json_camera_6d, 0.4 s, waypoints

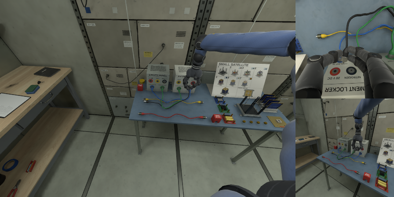R 349 -97 985, 2 70 71, -97 -15 17, 12, tips 0 -17 175, 15 16 176, -15 19 177. Base. Camera 757, -1 -72 -70
{"arm": {"position": [0.349, -0.097, 0.985], "rotation": [-0.228, 0.698, -0.678, -0.974, -0.152, 0.170], "gripper": 0.012, "thumb": [0.000, -0.017, 0.175], "index": [0.015, 0.016, 0.176], "middle": [-0.015, 0.019, 0.177]}, "base": [0.000, 0.000, 0.000]}

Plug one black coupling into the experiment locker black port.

{"arm": {"position": [0.335, -0.113, 0.999], "rotation": [0.010, 0.716, -0.698, -1.000, 0.014, 0.000], "gripper": 0.000, "thumb": [0.000, -0.005, 0.170], "index": [0.015, 0.008, 0.173], "middle": [-0.015, 0.008, 0.173]}, "base": [0.000, 0.000, 0.000]}
